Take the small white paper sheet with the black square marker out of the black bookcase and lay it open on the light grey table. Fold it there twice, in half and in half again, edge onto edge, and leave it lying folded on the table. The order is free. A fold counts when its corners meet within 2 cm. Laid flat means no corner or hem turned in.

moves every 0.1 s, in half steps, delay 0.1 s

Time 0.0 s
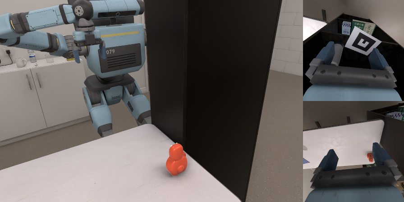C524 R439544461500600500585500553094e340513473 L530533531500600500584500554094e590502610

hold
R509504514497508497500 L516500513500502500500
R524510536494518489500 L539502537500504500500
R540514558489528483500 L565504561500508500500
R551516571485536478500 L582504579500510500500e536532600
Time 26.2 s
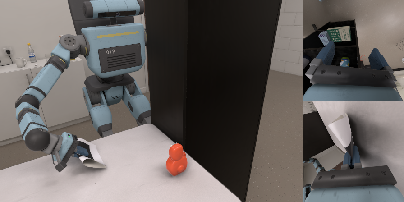C524 R432626414567564536444576469002e346600481 L592536590500600500596500529094e596534680

R487518494
hold
hold
hold
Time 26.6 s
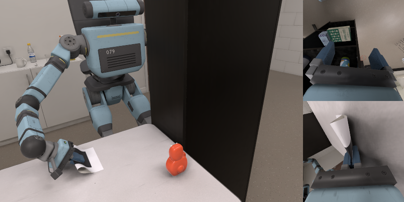C524 R429631413567565536443576469002e346600482 L592536590500600500596500529094e596534680

R499496498500500500518
R497490499500500500537e503502501
R495486498
R495486498500500500536
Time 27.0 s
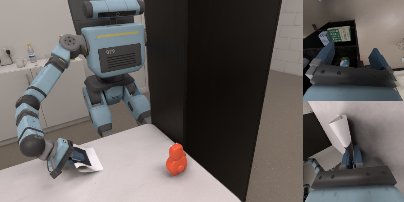C524 R429629413567565536443576469019e346600482 L592536590500600500596500529094e596534680

R497486497
R492492495
R481476490
R469458486
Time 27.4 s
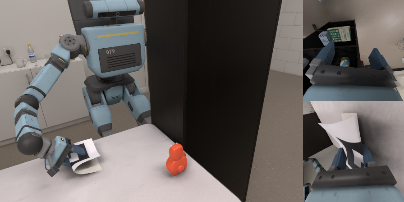C524 R427626412567565536443576469044e345599481 L592536590500600500596500529094e596534680

R463442481496500508500
R463434480491498516503
R471432485485494523500
R485440493478488527510
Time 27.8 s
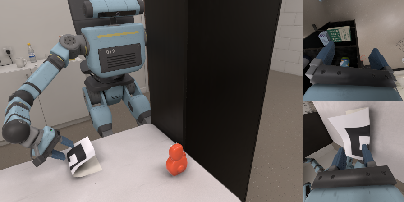C524 R419613408561571533438570465047e342593479 L592536590500600500596500529094e596534680

R501462502475474524500
R514482508476462517506
R519496512478454510500
R522502513477450508507
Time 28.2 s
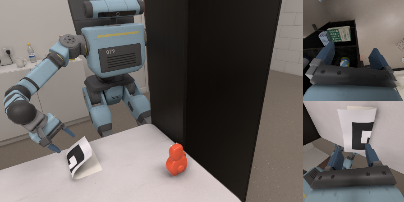C524 R420606408542585530439551440060e342585475 L592536590500600500596500529094e596534680

R523504515477450508500
R523504515477450506506
R524504513479450506500
R524504513479450508507
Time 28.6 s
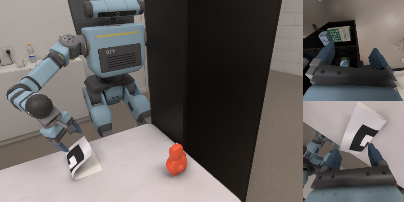C524 R425607412526592528466536413073e347583472 L592536590500600500596500529094e596534680

R524504513477448508500
R523502511477448506506
R523502511479450506500
R524502513479450506507
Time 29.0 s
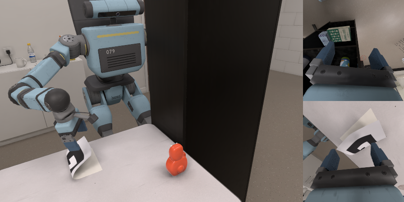C524 R430608414512598519501519402086e350581470 L592536590500600500596500529094e596534680

R525504510477450508500
R525504510479452508500e511500496
R521502510482458504500e508502497
R515500507484468504500
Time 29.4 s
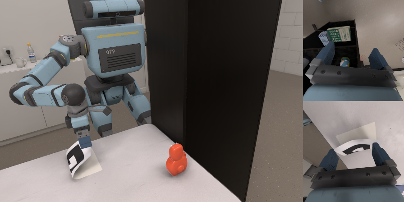C524 R436608417502600505537504407093e353580469 L592536590500600500596500529094e596534680

R508500504491482503500
hold
hold
hold
R479510489502500499479
